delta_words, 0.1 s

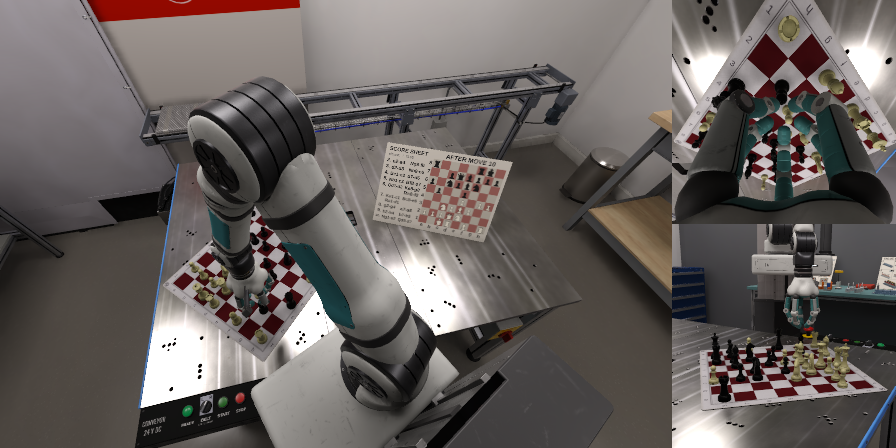R -232 795 363, 0 100 0, -75 0 66, 28, tips 0 -22 146, 21 -7 147, 13 18 147, -13 18 147, -21 -7 146. Base. Camera 902, 0 78 62, 100 0 0

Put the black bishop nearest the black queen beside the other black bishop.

R right 5 down 1 tipaway 0 open 1t500500500i500500500m500500500r500500500l499500501 B500500500
